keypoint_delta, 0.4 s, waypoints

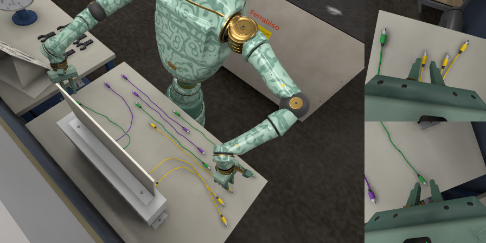R -455 905 641, 14 90 -41, -78 -15 -61, 25. L 282 929 228, 32 90 -29, -68 0 -74, 24. Base. Camera 982, 8 87 49, 100 -9 0

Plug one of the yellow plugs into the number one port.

R500500500 L506536493503500502502500503 B500500500
